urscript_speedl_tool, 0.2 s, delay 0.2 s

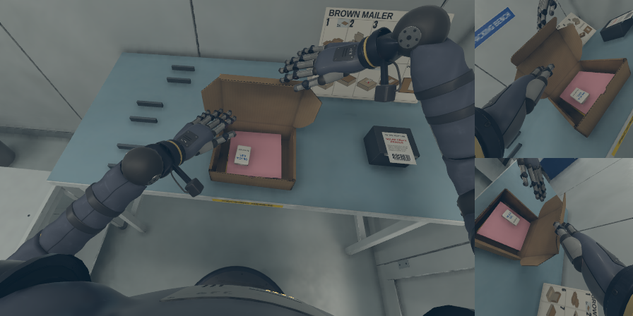R 208 399 448, 12 94 32, -94 0 35, 29, tips 55 104 74, 33 143 96, 4 153 102, -18 145 98, -40 122 85. L -66 522 347, 22 92 31, -54 38 -75, 29, tips 56 -104 74, 27 -144 96, 5 -153 103, -18 -145 98, -40 -123 85. Base. Head 7 58. Camera 1475, 0 85 52, 100 0 0

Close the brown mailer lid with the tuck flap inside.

speedl(in_tool([-0.099, -0.133, 0.002, -0.13, 0.43, 0.07]), a=5) # right
rq_move(179) # right
set_thumb([0.000, 0.000, 0.000]) # right
set_index([-0.022, 0.018, -0.018]) # right
set_middle([0.000, 0.000, 0.000]) # right
set_ring([0.000, 0.000, 0.000]) # right
set_little([0.000, 0.000, 0.000]) # right
speedl(in_tool([-0.179, 0.087, -0.045, -0.05, 0.16, 0.27]), a=5) # left
rq_move(177) # left
set_thumb([0.000, 0.000, 0.000]) # left
set_index([0.000, 0.000, 0.000]) # left
set_middle([0.000, 0.000, 0.000]) # left
set_ring([0.000, 0.000, 0.000]) # left
set_little([0.000, 0.000, 0.000]) # left
set_base([0.000, 0.000, 0.00])
set_head([0.00, 0.00])
